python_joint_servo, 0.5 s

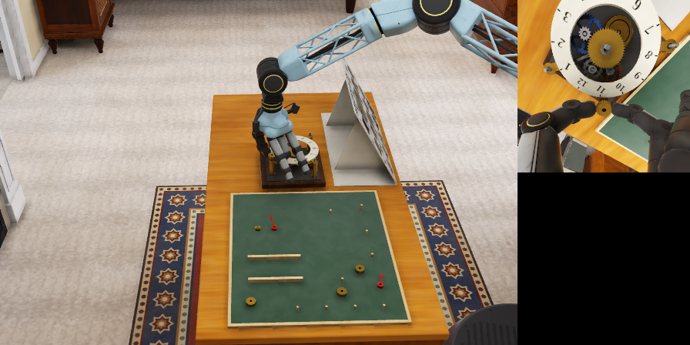R joints 29 69 43 67 -47 62 -122, 893 -112 90, 0 0 -100, -75 66 0, 22, tips 0 -24 158, 30 124 157, 0 22 160, -30 124 157. Torso joints 603. Camera 600 1388 1205, 17 -78 -61, -98 -21 -1
arm.servo_j([0.503, 1.201, 0.754, 1.161, -0.812, 1.079, -2.124])
arm.gripper.move(0.022)
arm.move_thumb(0.000, -0.024, 0.158)
arm.move_index(0.030, 0.124, 0.157)
arm.move_middle(0.000, 0.022, 0.160)
arm.move_ring(-0.030, 0.124, 0.157)
torso.move(0.603)

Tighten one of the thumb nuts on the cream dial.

arm.servo_j([0.479, 1.180, 0.697, 1.162, -0.752, 1.055, -1.849])
arm.gripper.move(0.004)
arm.move_thumb(0.000, -0.019, 0.155)
arm.move_index(0.030, 0.110, 0.169)
arm.move_middle(0.000, 0.011, 0.155)
arm.move_ring(-0.030, 0.110, 0.169)
